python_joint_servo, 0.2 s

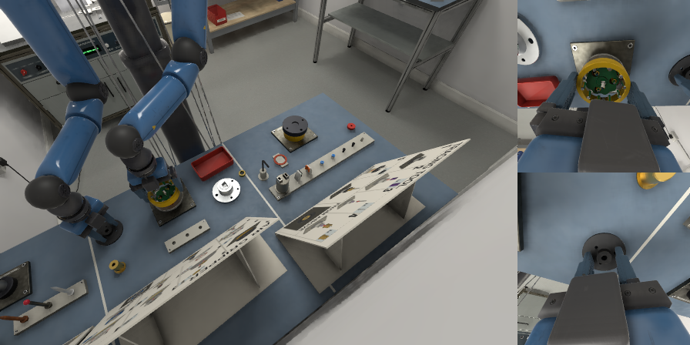R joints 29 -4 96 0 -92 -65, 367 -378 21, 0 0 -100, 58 -81 1, 42. L joints -53 24 69 0 -93 39, 380 -182 70, 0 0 -100, -25 -97 0, 91. Torso joints 820. Base. Camera 862 -121 680, -50 28 -82, 56 83 -5
right.servo_j([0.514, -0.075, 1.682, -0.003, -1.602, -1.137])
right.gripper.move(0.042)
left.servo_j([-0.926, 0.416, 1.196, -0.002, -1.615, 0.678])
left.gripper.move(0.091)
torso.move(0.820)
base.move(0.000, 0.000, 0.000)

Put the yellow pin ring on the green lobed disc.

right.servo_j([0.514, -0.076, 1.683, -0.003, -1.602, -1.137])
left.servo_j([-0.927, 0.413, 1.191, -0.002, -1.607, 0.678])
left.gripper.move(0.060)
